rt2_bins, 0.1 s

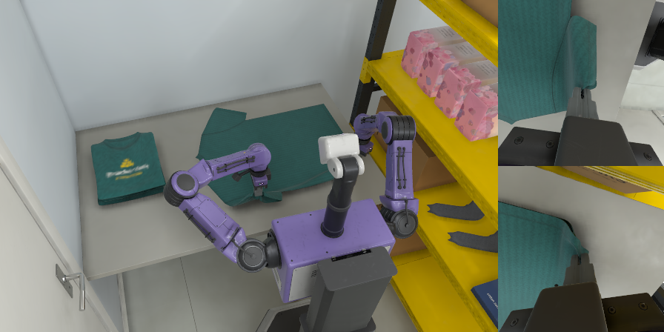R 523 -346 48, 0 0 -100, -88 -48 0, 3. L 421 123 103, 0 0 -100, -100 4 0, 3. Base. Camera -579 419 1423, 64 -17 -75, -25 -97 0

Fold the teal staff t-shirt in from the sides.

0 131 128 131 128 128 117 252 138 128 136 128 128 129 253 128 128 128
